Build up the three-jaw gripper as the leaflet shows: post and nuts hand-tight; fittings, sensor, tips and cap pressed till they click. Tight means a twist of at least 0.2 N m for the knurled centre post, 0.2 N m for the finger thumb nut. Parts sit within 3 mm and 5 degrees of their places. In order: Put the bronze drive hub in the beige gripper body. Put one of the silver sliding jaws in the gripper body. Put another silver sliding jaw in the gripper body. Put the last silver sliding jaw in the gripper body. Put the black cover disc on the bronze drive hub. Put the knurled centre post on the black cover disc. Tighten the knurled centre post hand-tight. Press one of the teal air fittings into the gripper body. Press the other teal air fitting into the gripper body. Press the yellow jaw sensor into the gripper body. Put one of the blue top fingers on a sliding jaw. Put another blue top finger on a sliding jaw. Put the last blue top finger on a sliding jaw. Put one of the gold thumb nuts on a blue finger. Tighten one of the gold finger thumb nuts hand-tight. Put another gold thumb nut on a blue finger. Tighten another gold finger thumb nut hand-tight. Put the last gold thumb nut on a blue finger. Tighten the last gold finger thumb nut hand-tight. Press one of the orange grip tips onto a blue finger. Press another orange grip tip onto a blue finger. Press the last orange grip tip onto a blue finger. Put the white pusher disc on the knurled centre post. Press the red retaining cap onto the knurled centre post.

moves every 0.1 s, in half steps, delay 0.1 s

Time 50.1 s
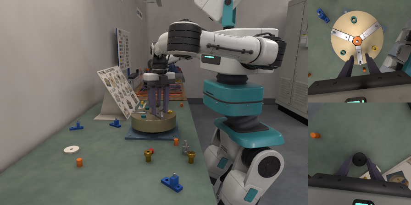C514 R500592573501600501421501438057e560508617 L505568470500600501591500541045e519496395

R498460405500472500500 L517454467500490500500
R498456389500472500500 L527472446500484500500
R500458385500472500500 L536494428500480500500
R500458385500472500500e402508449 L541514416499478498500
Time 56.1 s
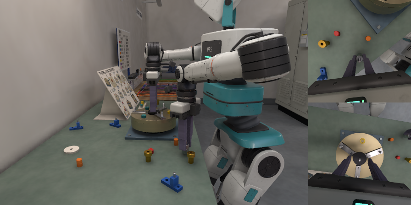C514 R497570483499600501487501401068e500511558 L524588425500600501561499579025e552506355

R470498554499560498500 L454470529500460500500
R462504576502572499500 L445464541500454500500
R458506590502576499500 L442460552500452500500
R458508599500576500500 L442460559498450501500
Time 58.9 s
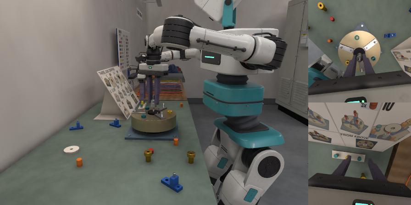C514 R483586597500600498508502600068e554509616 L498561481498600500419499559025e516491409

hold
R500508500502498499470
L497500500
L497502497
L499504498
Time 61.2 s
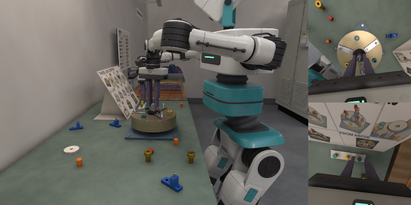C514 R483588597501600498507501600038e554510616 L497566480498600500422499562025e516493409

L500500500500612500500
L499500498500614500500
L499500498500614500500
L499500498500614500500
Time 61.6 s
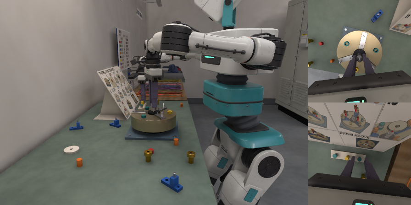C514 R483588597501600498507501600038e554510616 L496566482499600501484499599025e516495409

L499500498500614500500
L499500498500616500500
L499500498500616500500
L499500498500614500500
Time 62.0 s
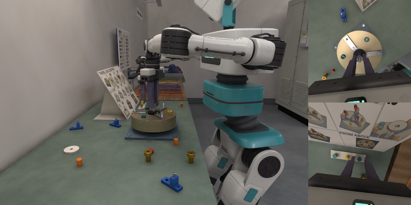C514 R483588597501600498507501600038e554510616 L497566484500600502565499576025e515498409

L499500498500614500500
L499500498500614500500
L497500500500614500500
L497500500500614500500
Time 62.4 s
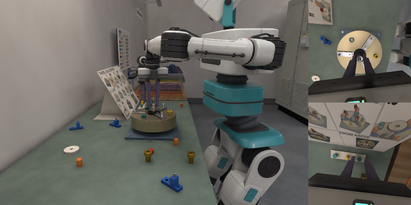C514 R483588597501600498507501600038e554510616 L499566485501600501600499500025e515499409

L497500500500614500500
L497500500500614500500
L497500500500616500500
L497500500500616500500
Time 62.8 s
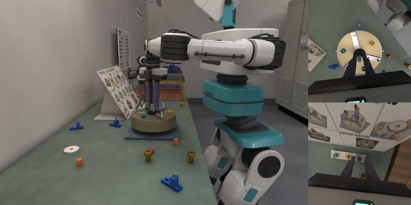C514 R484588597501600498507501600038e554510616 L501566484502600500557499418025e515501409

L497500500500614500500
L497500500500614500500
L497500500500614500500
L497500500500614500500
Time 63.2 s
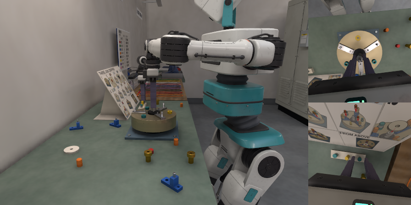C514 R483588597501600498507501600038e554510616 L501566482501600499485499401025e515502409

L497500500500614500500
L498500501500606500500
L498500501500568500500
hold
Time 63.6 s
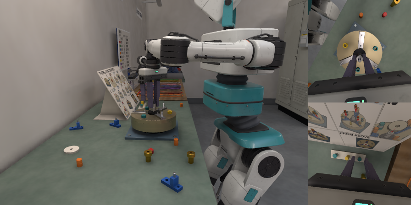C514 R483588597501600498507501600038e554510616 L500566480500600498416499445025e515503409

R500500500
hold
L498500501500500500515
L498500501500500500509
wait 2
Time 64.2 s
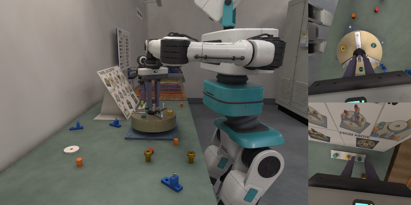C514 R484588597501600498507501600038e554510616 L500566480500600498411499455025e515503409

hold
hold
L500500500500492500500
L500500500500454500500
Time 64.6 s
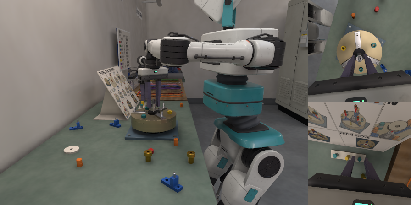C514 R483588597501600498507501600038e554510616 L500566480500600499411499455034e515503409

L500500500500414500500
L500500500500396500500
L500500500500394500500
L502500499500394500500e502488496
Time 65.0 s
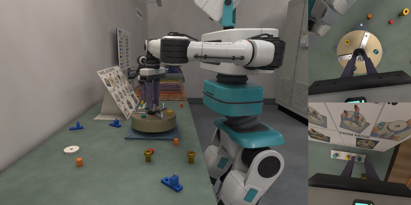C514 R483588597501600498507501600038e554510616 L500566481500600498446499416034e515502409

L502500499500392500500
L500498500500392500500
L500500500502394499500
L500500500501394502500
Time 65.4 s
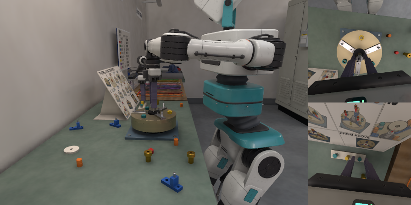C514 R483588597501600498507501600038e554510616 L501566483501600499524499403034e515500409

L499500498500392500500
L500500500500392500500
L498500501500394500500
L501500502501394502500
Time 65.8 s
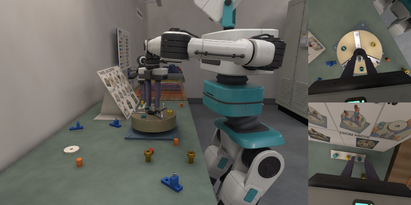C514 R483588597501600498507501600038e554510616 L500566484501600500587499451034e515500409

L500500500501392502500
L500500500500392500500
L500500500502392499500
L500500500500394500500
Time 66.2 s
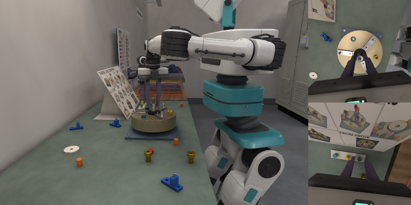C514 R483588597501600498507501600038e554510616 L498566484500600501592499538034e515498409

L499500498500394500500
L500500500500392500500
L500500500500392500500
L500500500500394500500
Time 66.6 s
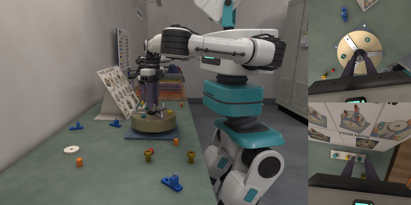C514 R483588597501600498507501600038e554510616 L496566483499600501545499589034e515497409

L500500500500394500500
L500500500500392500500
L500500500500392500500
L500500500500394500500
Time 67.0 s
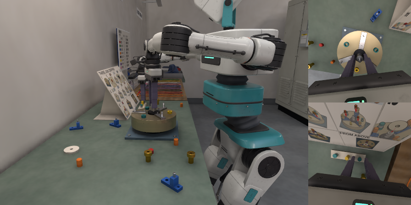C514 R483588597501600498507501600038e554510616 L496566481499600500467499594034e516495409

L500500500500394500500
L500500500500394500500
L501500502500400500500
L501500502500438500500
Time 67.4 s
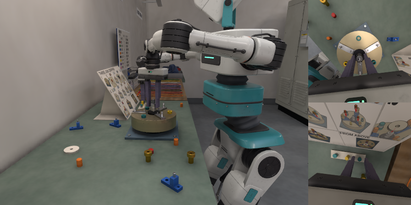C514 R483588597501600498507501600038e554510616 L498566480499600499409499542034e516493409

L500500500500478500500
hold
hold
L500500500500500500466
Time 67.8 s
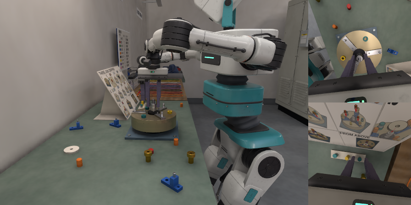C514 R483588597501600498507501600038e554510616 L498566480499600499401499515034e516492409

hold
hold
hold
hold
hold
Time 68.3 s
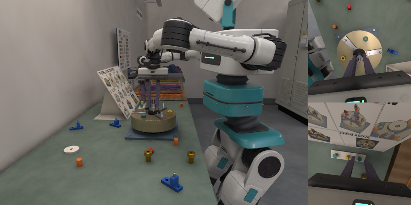C514 R484588597501600498507501600038e554510616 L498566480499600499401499514025e516492409

L499500498500508500500
L499500498500548500500
L499500498500592500500
L497500500500612500500
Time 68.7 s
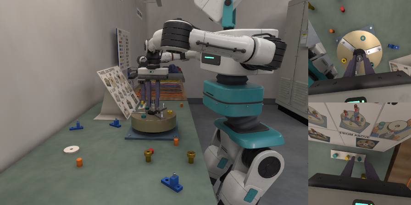C514 R484588597501600498507501600038e554510616 L498566480499600499412499548025e516494409

L497500500500616500500
L499500498500616500500
L499500498500616500500
L499500498500616500500
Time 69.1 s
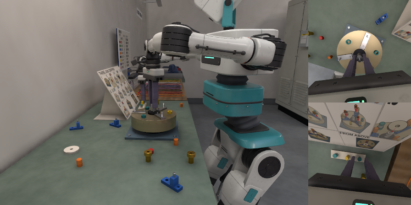C514 R484588597501600498507501600038e554510616 L497566482499600501470499595025e516496409

L497500500500616500500
L497500500498616501500
L497500500500616500500
L497500500500616500500
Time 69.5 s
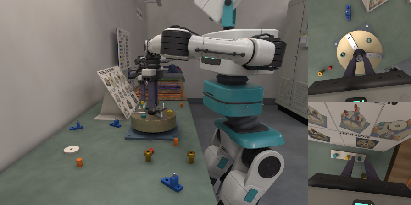C514 R484588597501600498507501600038e554510616 L497566483500600501554499584025e515498409

L497500500501616502500e500500497
L497500500501616502500
L497500500500616500500
L497500500500616500500
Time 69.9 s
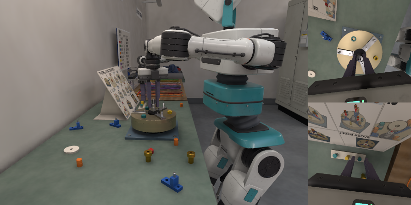C514 R484588597501600498507501600038e554510616 L499566485501600501599499512025e515499409

L497500500501616502500
L497500500501616502500
L497500500500616500500
L497500500500616500500
